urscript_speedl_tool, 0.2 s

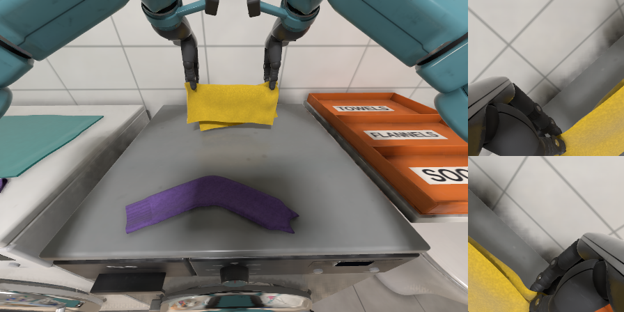R 95 115 436, 0 100 6, -3 -6 100, 2, tips 12 34 125, 22 49 125, 5 52 127. L -105 112 427, 0 100 6, 4 6 -100, 0, tips 18 -35 125, 22 -50 126, 3 -46 124. Base. Head 0 40. Camera 261, 0 64 76, 100 0 0

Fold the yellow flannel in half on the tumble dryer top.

speedl(in_tool([0.006, -0.107, -0.003, -0.25, -0.01, 0.00]), a=5) # right
rq_move(255) # right
set_thumb([0.000, 0.000, 0.000]) # right
set_index([0.000, 0.000, 0.000]) # right
set_middle([0.000, 0.000, 0.000]) # right
speedl(in_tool([-0.005, 0.108, 0.000, 0.20, 0.00, -0.02]), a=5) # left
rq_move(254) # left
set_thumb([0.000, 0.000, 0.000]) # left
set_index([0.000, 0.000, 0.000]) # left
set_middle([0.000, 0.000, 0.000]) # left
set_base([0.000, 0.000, 0.00])
set_head([0.00, 0.00])
